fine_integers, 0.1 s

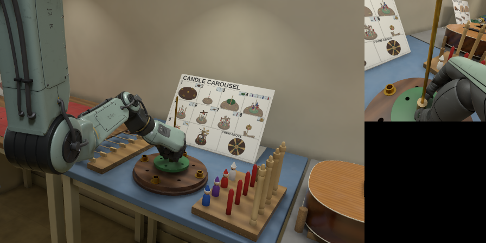R 581 33 80, 44 15 -89, 39 -92 3, 6, tips 19 39 149, 21 74 150, 8 54 76, -14 51 68. Base. Camera -221 -413 527, 84 43 -34, 48 -87 7
58088,3296,7971,-29265,-6138,-7320,634,1942,3878,14864,2097,7431,14966,832,5412,7611,-1363,5136,6763,0,0,0

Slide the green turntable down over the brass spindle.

58067,3272,8008,-29268,-6132,-7317,701,2030,3845,14858,2098,7531,14966,822,5333,7677,-1359,5055,6815,-3,0,0
